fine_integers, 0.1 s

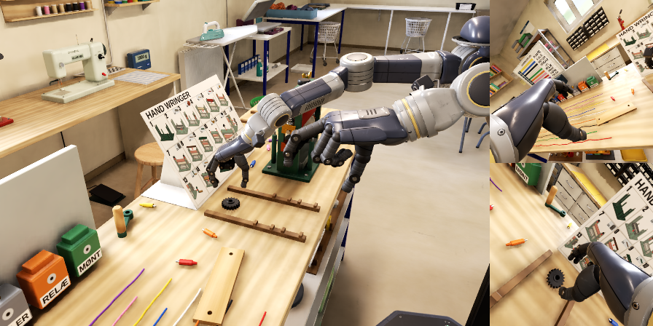R 707 22 74, 1 0 -100, 100 2 1, 61, tips 15 8 124, 24 84 125, 6 85 125, -10 40 66, -21 39 59. L 490 363 316, 42 0 -91, -91 0 -42, 86, tips 15 4 124, 24 -97 125, 6 -98 126, -10 -40 66, -21 -39 59. Base. Camera 524 888 600, 14 -87 -47, -99 -16 0
70724,2156,7432,22012,22387,88,6144,1504,838,12415,2409,8448,12523,621,8515,12506,-983,3993,6613,-2102,3870,5928,49036,36289,31610,-19862,19798,-4381,8623,1518,377,12413,2399,-9705,12534,634,-9788,12557,-953,-4040,6594,-2100,-3867,5909,0,0,0

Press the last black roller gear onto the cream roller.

70396,2104,4244,22007,22379,-152,6368,1504,739,12415,2409,8644,12524,621,8613,12507,-989,3996,6612,-2075,3861,5922,49046,36309,31595,-19865,19799,-4379,8610,1512,447,12401,2406,-9724,12531,630,-9838,12566,-957,-4045,6557,-2081,-3878,5871,3,9,1
